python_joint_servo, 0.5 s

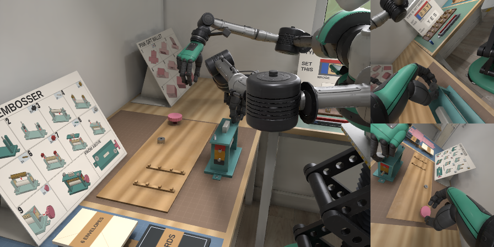R joints 69 66 -44 86 103 -78 -47, 552 -340 913, 0 1 -100, 50 87 1, 28, tips 15 25 124, 23 69 126, 6 68 126, -10 40 66, -21 39 60. L joints 98 15 -92 92 113 -60 -47, 395 -132 863, 0 0 -100, 46 89 0, 17, tips 16 -31 124, 24 -63 124, 6 -63 125, -10 -43 56, -22 -42 51. Torso joints 182. Base. Camera 459 859 1295, 9 -90 -42, -99 -10 1
right.servo_j([1.202, 1.159, -0.774, 1.494, 1.804, -1.362, -0.824])
right.gripper.move(0.028)
right.move_thumb(0.015, 0.025, 0.124)
right.move_index(0.023, 0.069, 0.126)
right.move_middle(0.006, 0.068, 0.126)
right.move_ring(-0.010, 0.040, 0.066)
right.move_little(-0.021, 0.039, 0.060)
left.servo_j([1.713, 0.258, -1.599, 1.614, 1.965, -1.053, -0.828])
left.gripper.move(0.017)
left.move_thumb(0.016, -0.031, 0.124)
left.move_index(0.024, -0.063, 0.124)
left.move_middle(0.006, -0.063, 0.125)
left.move_ring(-0.010, -0.043, 0.056)
left.move_little(-0.022, -0.042, 0.051)
torso.move(0.182)
base.move(0.000, 0.000, 0.000)

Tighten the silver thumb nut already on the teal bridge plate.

right.servo_j([1.202, 1.163, -0.772, 1.499, 1.807, -1.363, -0.823])
right.move_thumb(0.014, 0.024, 0.124)
left.servo_j([1.693, -0.140, -1.562, 1.063, 2.108, -1.750, -1.845])
left.gripper.move(0.002)
left.move_thumb(0.017, -0.050, 0.117)
left.move_index(0.022, -0.055, 0.122)
left.move_middle(0.006, -0.053, 0.121)
left.move_ring(-0.010, -0.042, 0.056)
left.move_little(-0.021, -0.042, 0.051)
